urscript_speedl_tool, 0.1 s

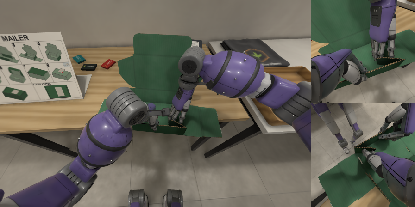R 154 417 257, 61 79 6, -73 59 -35, 29, tips 55 104 74, 26 143 97, 4 153 102, -17 143 101. L -3 420 186, 23 93 -28, -2 -28 -96, 0, tips 13 -38 124, 24 -49 125, 3 -53 126, -10 -43 56. Base. Head 0 55. Camera 1260, 0 82 57, 100 0 0

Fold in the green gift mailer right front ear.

speedl(in_tool([0.043, -0.093, 0.078, -0.06, 0.21, 0.27]), a=5) # right
rq_move(178) # right
set_thumb([0.000, 0.000, 0.000]) # right
set_index([0.000, 0.000, 0.000]) # right
set_middle([0.000, 0.000, 0.000]) # right
set_ring([0.000, 0.000, 0.000]) # right
speedl(in_tool([0.000, 0.000, 0.000, 0.00, 0.00, 0.00]), a=5) # left
rq_move(255) # left
set_thumb([0.005, -0.004, -0.012]) # left
set_index([0.000, 0.000, 0.000]) # left
set_middle([0.001, -0.043, 0.028]) # left
set_ring([0.000, 0.000, 0.000]) # left
set_base([0.000, 0.000, 0.00])
set_head([0.00, 0.00])
